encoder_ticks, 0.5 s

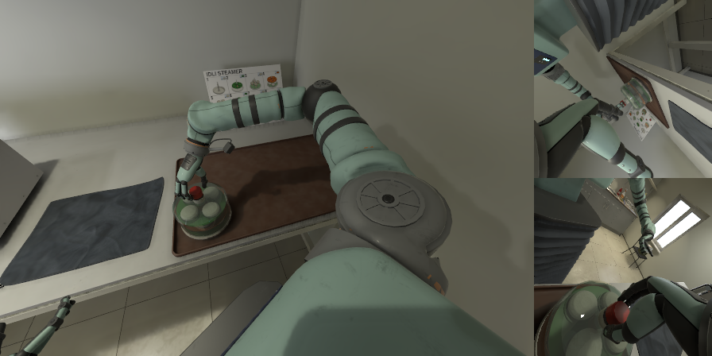R joints 77 62 -78 99 142 -69 -41, 428 -134 1145, 0 0 -100, -18 98 0, 39, tips 13 13 104, 18 65 106, 4 65 105. L joints -8 75 -16 127 -37 26 0, 369 223 1141, 90 -38 -21, 39 92 0, 81, tips 13 10 103, 18 -89 104, 3 -90 105. Torso joints 417. Base. Head -44 47. Camera 53 -55 1550, 49 -47 -73, -69 -72 0
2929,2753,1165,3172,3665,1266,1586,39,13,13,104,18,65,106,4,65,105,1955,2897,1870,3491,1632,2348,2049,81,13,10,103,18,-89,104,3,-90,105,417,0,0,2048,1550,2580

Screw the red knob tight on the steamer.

2931,2729,1176,3132,3728,1182,1513,30,13,20,104,18,60,105,4,64,105,1951,2903,1879,3498,1636,2345,2053,81,13,10,103,18,-89,104,3,-89,105,413,0,0,2048,1551,2580
